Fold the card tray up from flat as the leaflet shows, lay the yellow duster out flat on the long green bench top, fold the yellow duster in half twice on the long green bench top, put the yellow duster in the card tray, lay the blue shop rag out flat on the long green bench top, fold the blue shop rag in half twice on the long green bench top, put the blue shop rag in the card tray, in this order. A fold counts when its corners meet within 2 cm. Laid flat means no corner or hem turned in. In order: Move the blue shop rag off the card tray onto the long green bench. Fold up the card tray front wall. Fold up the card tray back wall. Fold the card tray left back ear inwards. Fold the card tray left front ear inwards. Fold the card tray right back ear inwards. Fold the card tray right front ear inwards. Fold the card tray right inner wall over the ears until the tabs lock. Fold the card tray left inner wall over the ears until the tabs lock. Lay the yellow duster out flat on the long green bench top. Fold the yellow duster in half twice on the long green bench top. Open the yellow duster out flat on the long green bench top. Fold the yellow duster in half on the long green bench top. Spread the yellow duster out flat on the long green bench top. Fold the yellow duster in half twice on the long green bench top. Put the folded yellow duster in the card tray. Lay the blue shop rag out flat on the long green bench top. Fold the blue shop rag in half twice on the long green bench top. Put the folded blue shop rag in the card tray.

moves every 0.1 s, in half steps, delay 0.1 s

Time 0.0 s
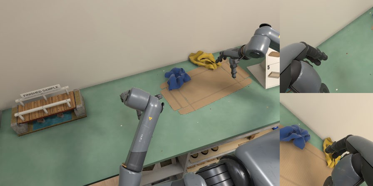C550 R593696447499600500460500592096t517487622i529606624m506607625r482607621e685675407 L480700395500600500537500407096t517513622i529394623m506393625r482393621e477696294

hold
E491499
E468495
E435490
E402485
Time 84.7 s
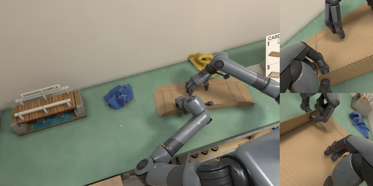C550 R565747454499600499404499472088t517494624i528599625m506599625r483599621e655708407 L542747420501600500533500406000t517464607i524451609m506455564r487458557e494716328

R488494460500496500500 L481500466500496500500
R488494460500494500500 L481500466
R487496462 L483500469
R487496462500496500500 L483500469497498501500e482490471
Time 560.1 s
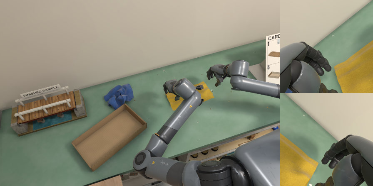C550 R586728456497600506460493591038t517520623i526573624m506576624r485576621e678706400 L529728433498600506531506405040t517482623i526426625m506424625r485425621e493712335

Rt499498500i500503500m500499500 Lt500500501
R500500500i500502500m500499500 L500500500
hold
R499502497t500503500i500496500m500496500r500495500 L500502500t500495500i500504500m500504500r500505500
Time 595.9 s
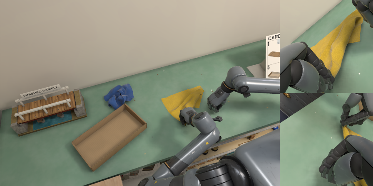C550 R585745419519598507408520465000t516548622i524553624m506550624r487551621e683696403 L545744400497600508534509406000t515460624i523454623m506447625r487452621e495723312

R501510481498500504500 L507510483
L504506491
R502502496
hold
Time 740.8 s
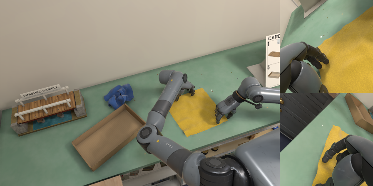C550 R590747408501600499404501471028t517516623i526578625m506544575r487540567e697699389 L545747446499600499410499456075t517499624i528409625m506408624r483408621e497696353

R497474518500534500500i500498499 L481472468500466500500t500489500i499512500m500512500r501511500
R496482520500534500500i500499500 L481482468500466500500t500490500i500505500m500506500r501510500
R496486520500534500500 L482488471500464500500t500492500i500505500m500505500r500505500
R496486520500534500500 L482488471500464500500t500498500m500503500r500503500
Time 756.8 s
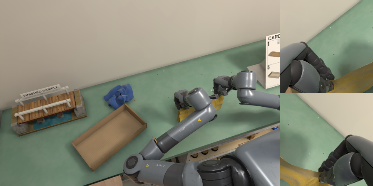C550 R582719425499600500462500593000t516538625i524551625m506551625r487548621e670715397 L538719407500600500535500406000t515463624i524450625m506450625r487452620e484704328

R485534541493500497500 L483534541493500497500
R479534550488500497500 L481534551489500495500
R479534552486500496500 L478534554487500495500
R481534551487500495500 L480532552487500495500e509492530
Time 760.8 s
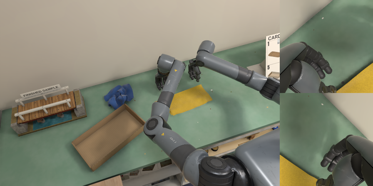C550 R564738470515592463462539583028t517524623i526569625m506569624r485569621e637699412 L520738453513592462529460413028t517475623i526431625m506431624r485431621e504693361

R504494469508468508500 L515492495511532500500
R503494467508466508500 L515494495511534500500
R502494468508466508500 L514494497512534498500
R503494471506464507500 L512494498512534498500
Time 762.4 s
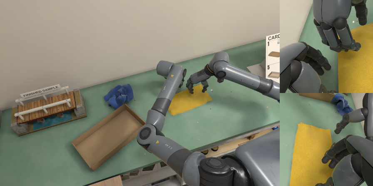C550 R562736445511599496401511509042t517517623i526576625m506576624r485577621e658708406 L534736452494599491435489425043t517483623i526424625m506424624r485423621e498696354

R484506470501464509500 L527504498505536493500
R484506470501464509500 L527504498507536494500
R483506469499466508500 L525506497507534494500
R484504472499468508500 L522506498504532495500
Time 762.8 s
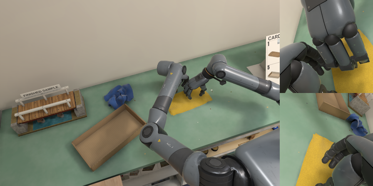C550 R558737438505600499402505483042t517517623i526576625m506576624r485577621e656709406 L540737452497600497417496445043t517483623i526424625m506424624r485423621e500697356

R485504474500470506500 L520504498504528495500
R488504482500478504500 L516504498503522497500
R493502486498484504500 L512502498502516496500
R497500492 L506500500501508498500
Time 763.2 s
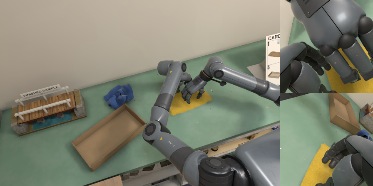C550 R555738433501600499407500464042t517517623i526576625m506576624r485577621e654710406 L544738452499600500408499462043t517483623i526424625m506424624r485423621e503697358

hold
R500500500500500500500
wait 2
R500506500 L500506500
R498514499 L501514498e498498499
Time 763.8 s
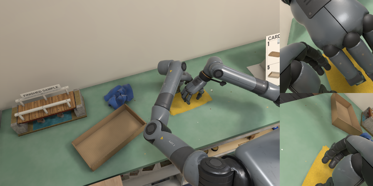C550 R554738433500600499408500462042t517517623i526576625m506576624r485577621e653710406 L544738452500600500407500464043t517483623i526424625m506424624r485423621e504696359

R498524499500498500500 L503524499
R498528499 L502528501500498500500
R498528499 L502530501
R498526499 L502524501
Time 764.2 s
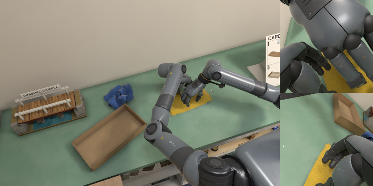C550 R554744433500600499408500461042t517517623i526576625m506576624r485577621e653711405 L545743452500600500407500463043t517483623i526424625m506424624r485423621e505697359

R498520499500498500500 L503520499
R498514499 L503514499
hold
hold
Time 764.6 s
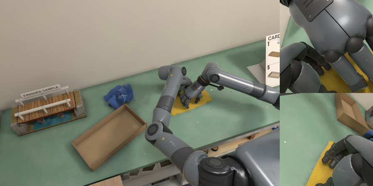C550 R553748433500600498408500460042t517517623i526576625m506576624r485577621e653712404 L545747452500600500407500463043t517483623i526424625m506424624r485423621e506699359

L500500500500498500500
hold
hold
R501502498 L500500500
R501508498 L500508500
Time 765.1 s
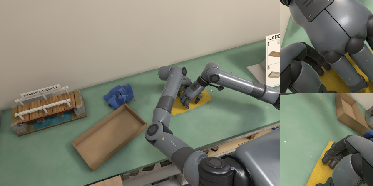C550 R553748433500600499408500460042t517517623i526576625m506576624r485577621e653712404 L545747452500600500407500462043t517483623i526424625m506424624r485423621e506699359

R500516500 L500516500
R500518500 L500518500
R500516500 L500516500
R500514500 L498516499
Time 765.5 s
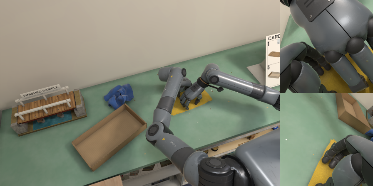C550 R553750433500600499408499460043t517517623i526576625m506576624r485577621e653713404 L545750452500600500407500462043t517483623i526424625m506424624r485423621e506700359

L498514499
R502512501i500501500 L498512499t501499501
hold
Rt500501501
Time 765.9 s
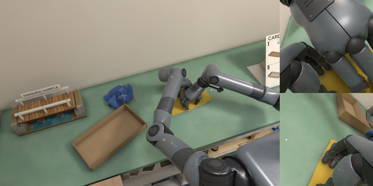C550 R553750432500600499408500460043t517516623i526576624m506576624r485577621e652713404 L545750452500600501407501462043t516484623i526424624m506424624r485423621e506700359

Li500499500
Ri500501501
Lm500499500
Rt501501500 Lm500499501
R501512503 Li500499501
Ri500502500 L500510500
R500510500501500498500
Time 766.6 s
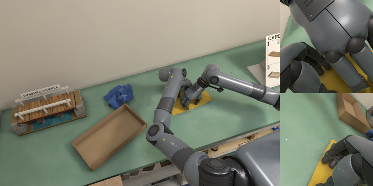C550 R553750432500600499408500460042t516517624i526576625m506576624r485577621e652713404 L545750452500600501407500462043t516483624i526424625m506424625r485423621e506700359

Lt501500500
hold
Ri500502500
Li500498500
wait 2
Rt500506500i500496500m500496501r500494500 Lt500494500i500505500m500505500r501506500
hold
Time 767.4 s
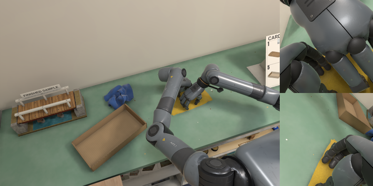C550 R553750432501600500408500460042t517517624i526576625m506576624r485577621e652713404 L545750452500600501407500462043t517483624i526424625m506424625r485423621e506700359

Ri500495500m500495500 Li499506500m500506500r501506500
Rt500505500i500495500m500494500r501494500 Lt500495500i499506500m500506500r501506500
Rt500505500i500495500m500495500r501494500 Lt500495500i499506500m500506500r501506500
Rt500505500i500495500m500495500r501494500 L497510501t500495500i499506500m500506500r501506500
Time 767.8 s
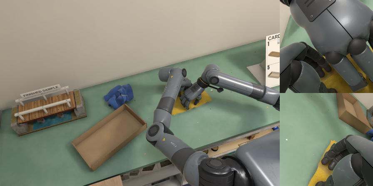C550 R553750432501600500408501460033t516521624i526572625m506571625r485571621e652713404 L545749452500600501407500462032t516478624i526429625m506430625r485430621e506700359

Rt501506500i500495500m500495500r501494500 Lt501494500i499507500m500506500r501506499
Rt501506500i500495500m500495500r501494500 Lt501494500i499507500m500506500r501506499
Rt501506500i500495500m500495500r501494500 L497510501499500502500t501494500i499507500m500506500r501506500
R499508502t500507499i500495500m500495500r501494499 Lt500493500i499507500m500506500
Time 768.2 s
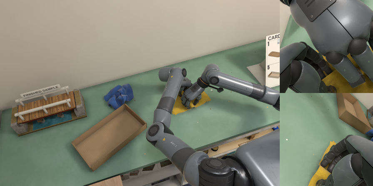C550 R554750432501600500408501460023t516525624i525566625m506565625r486563621e652713404 L545749452500600500407500462020t517473624i525436625m506437625r486438621e506700359

Rt500507499i500495500m500495500r501494499 Lt500494499i499507499m500506499r500505500
R499510502t500507500i500495500m500494500r501494500 Lt500493499i499507499m500506499r501506500
Ri500495500m500494500 Lt500494500i499507500m500506500
Rt501501500i500495500m500494500r500495500 L496510498t500495500r500505500
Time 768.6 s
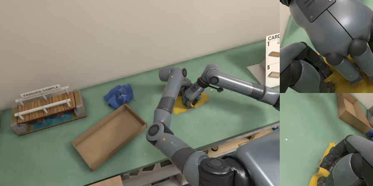C550 R553750432501600500408501460012t516531624i525560625m506559625r487556621e652713404 L546750452500600501407500462005t517466624i524444625m506444624r487444621e506700359

R502510501i500495500m500493499r501494500 Lt500494500i500500499m500505500r501506500
Ri499494500m500493499r501494499 Lt500492499m500506499
Ri499494500m500498499 Lt501492498i499507498m500503499
Ri499493499 Lt501487495i499512497m500504497
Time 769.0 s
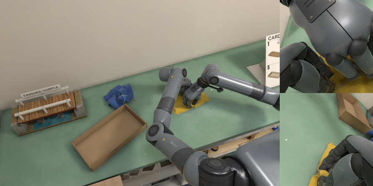C550 R553750432501600500408500460008t516530624i524555625m506554625r487550622e652713404 L545749452500600501407500462001t516464625i524445625m506448626r487451621e506700359

Rt501508499i500496499m500497499 L497510501t502481493i499516496m500506497
Rt502514496i500494497m500495498 Lt502480493i499514495
Rt502519494i499492496m500493497 Lm500506497
Rt503521494i499492497m500493498 L496510500
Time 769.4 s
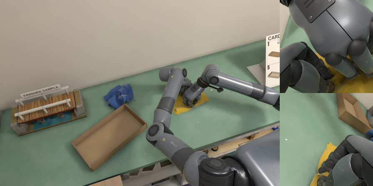C550 R553750432501600500408500460004t516530624i524549625m506552625r487549621e652713404 L546749452499600500407500462000t516465625i524449625m506448625r487452621e506700359

Rt503520494
R502510501
Ri499493497m500494498
Rt503520494
hold
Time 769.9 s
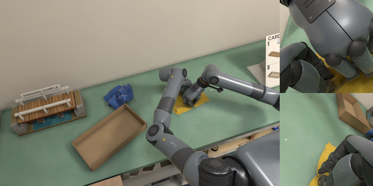C550 R553750432500600500408500460000t515532624i524548624m506551624r487548621e652713404 L546749452499600500407500462000t516465625i524449625m506448625r487452621e506700359

hold
R504502502 L496502500
R504492502 L497492501
R501480503 L499480502498502499500
R499468502498500499500 L502466501
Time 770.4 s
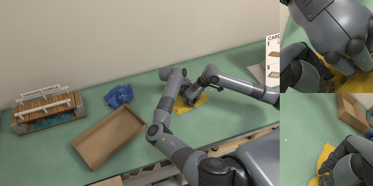C550 R553749433501600499408500460000t514533624i524547624m506551625r487548621e653712404 L545748452499600500407499462000t516465625i524449625m506448625r487452621e506700358

R502460501 L503462499
R503460499 L503462499
R503464499 L502462501
R504466502 L504464502
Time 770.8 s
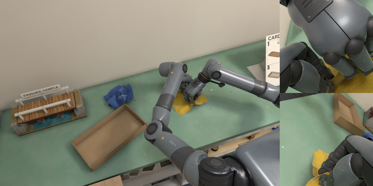C550 R554740433501600499408500460000t514534624i524548624m506551625r487548621e652710406 L546740452500600500407500463000t516465625i524449625m506448625r487452621e505697359

R504464502 L506466502
R506464500 L506466502
R508464501 L507464503
R509464504 L509464504
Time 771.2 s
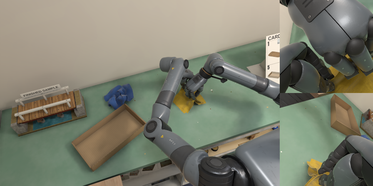C550 R555733433501600499408500460000t514534624i524548624m506551625r487548621e653708407 L547733452500600499407499463000t516465625i524449625m506448625r487452621e504694360

R511466505 L511466505
R513468505498502499500 L511466505
R515468506 L513466505
R517470507 L513468505
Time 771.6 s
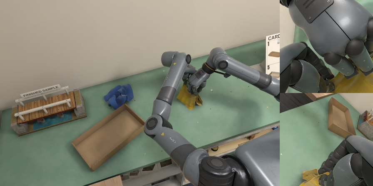C550 R557725434501600498408500461000t514534624i524548624m506551625r487548621e654705409 L549725454500600499407499463000t516465625i524449625m506448625r487452622e505691362

R518472508 L513470505
R517476507 L513474505
R514482504 L511480505
R510486502 L507486503
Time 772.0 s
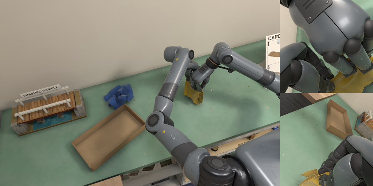C550 R561720436501600498408500461000t514534624i524548624m506551625r487548621e656703410 L552719455500600499407499463000t516465625i524449625m506448625r487452622e506688364

hold
L500498500
hold
R500500500
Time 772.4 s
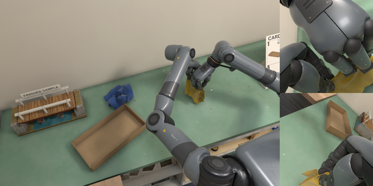C550 R562718436501600498408500461000t514534624i524548624m506551625r487548621e656702410 L553718455500600499407499463000t516465625i524449625m506448625r487452622e507688365

hold
hold
hold
hold
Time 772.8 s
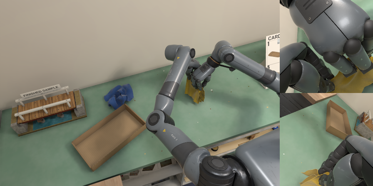C550 R562718436501600498408500461000t514534624i524548624m506551625r487548621e656702410 L553718455500600499407499463000t516465625i524449625m506448625r487452622e507688365

hold
hold
hold
hold
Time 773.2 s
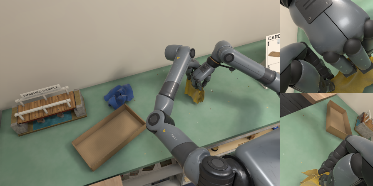C550 R562718436501600498408500461000t514534624i524548624m506551625r487548621e656702410 L553718455500600499407499463000t516465625i524449625m506448625r487452622e507688365

hold
hold
hold
hold
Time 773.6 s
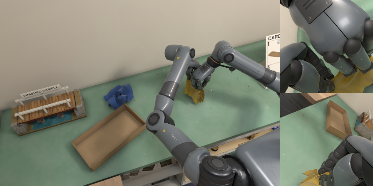C550 R562718436501600498408500461000t514534624i524548624m506551625r487548621e656702410 L553718455500600499407499463000t516465625i524449625m506448625r487452622e507688365

hold
R488498493 L488498493
R474496485 L474496485
R458492476502500501500 L458492476
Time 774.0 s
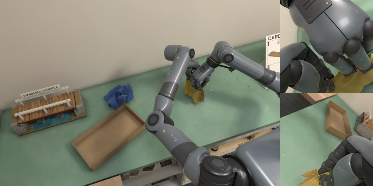C550 R560718435501600498408500461000t514534624i524548624m506551625r487548621e655702410 L551718454500600499407499463000t516465625i524449625m506448625r487452622e506688364

R448492470 L449490470
R445490466 L447490467e458500470
R447492467 L446490469
R448492470 L446494469
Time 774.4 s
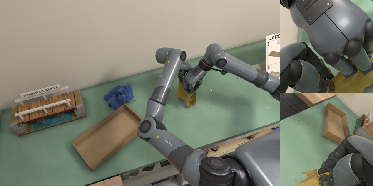C550 R549717429501600499408500460000t514534624i524548624m506551625r487548621e648702412 L540716448500600500407500463000t516465625i524449625m506448625r487452622e499689359

R448496470501500503500 L448498470
R446502469 L448502468
R446506469 L448506470
R446506469 L446506469
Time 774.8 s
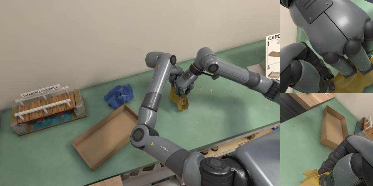C550 R537716422500600499408500460000t514534624i524548624m506551625r487548621e639701412 L529715441500600500407500463000t516465625i524449625m506448625r487452622e492690351

R448508470 L448508470
R452514474 L452514474
R465522481 L465522479499500502500
R500530496498500504500 L500530496498500504500
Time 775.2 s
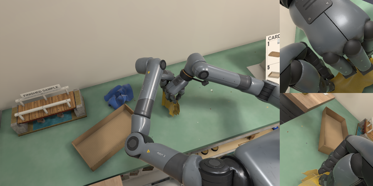C550 R527719417500600499408500461000t514534624i524548624m506551625r487548621e631701411 L518718435500600500407500463000t516465625i524449625m506448625r487452622e487691344

R532534511497500507500 L531534513497500507500
R552534521497500512500 L549534523495500511500
R557534524495500513500 L555532523495500513500
R554534520494500515500 L552534520494500515500
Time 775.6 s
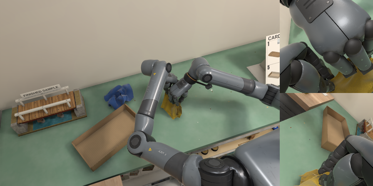C550 R533726419494600498408494461000t514534624i524548624m506551625r487548621e637706409 L524725437494600497407493463000t516465625i524449625m506448625r487452622e489693346

R551534519493500517500 L548534520493500517500
R549536518493500517500 L548536520495500517500
R548538520492500514500 L550536521495500517500
R548540520492500514500 L550538521494500515500
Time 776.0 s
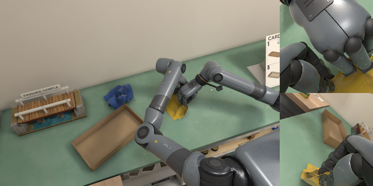C550 R543734423482598493410481461000t514534624i524548624m506551625r487548621e650713404 L535733442482598492409480464000t516465625i524449625m506448625r487452622e496693354

R546540519494500515500 L548540520494500515500
R546538519493500517500 L548538520495500517500
R550534521493500517500 L548534520495500517500
R550528521495500513500 L548526520496500514500e551486534
